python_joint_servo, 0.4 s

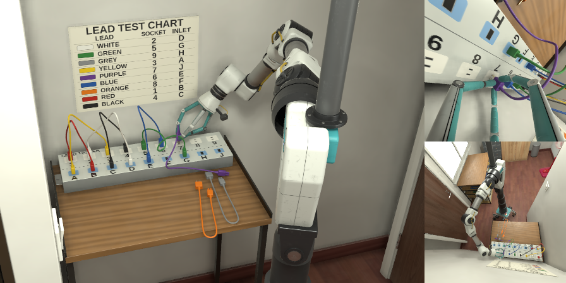R joints 41 89 -104 65 16 38 54, 405 -716 902, 58 23 -78, 69 36 63, 13, tips 0 -5 195, 16 6 199, -16 6 198. Torso joints 518. Base. Camera 100 1110 2116, 8 -83 -56, -99 -12 3
arm.servo_j([0.715, 1.558, -1.812, 1.139, 0.271, 0.670, 0.938])
arm.gripper.move(0.013)
arm.move_thumb(0.000, -0.005, 0.195)
arm.move_index(0.016, 0.006, 0.199)
arm.move_middle(-0.016, 0.006, 0.198)
torso.move(0.518)
base.move(0.000, 0.000, 0.000)

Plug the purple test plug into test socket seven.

arm.servo_j([0.711, 1.549, -1.814, 1.132, 0.281, 0.671, 0.932])
arm.gripper.move(0.000)
arm.move_thumb(0.000, -0.002, 0.194)
arm.move_index(-0.013, 0.000, 0.188)
arm.move_middle(0.011, 0.000, 0.188)
